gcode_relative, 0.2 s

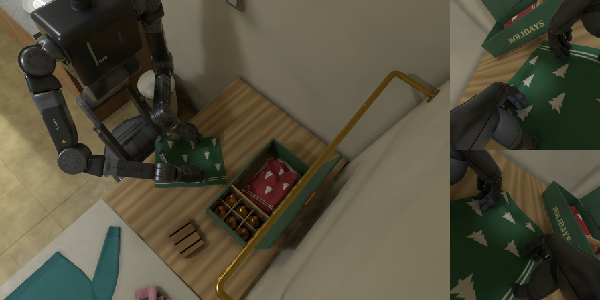R 499 -57 784, 0 0 -100, 45 89 0, 54, tips 15 12 125, 21 82 125, 4 82 125, -13 82 122, -27 84 109. L 374 55 786, -1 0 -100, -85 -53 1, 55, tips 14 -12 125, 21 -81 125, 4 -81 126, -13 -82 121, -28 -84 110. Base. Camera 849 -337 2052, -23 35 -91, 74 67 7

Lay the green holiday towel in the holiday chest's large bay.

T1 G91 G1 X0.4 Y-0.1 Z-1.1
T2 G91 G1 X-0.2 Y-0.4 Z-0.9 A0.0 B0.0 C0.0 S55.1
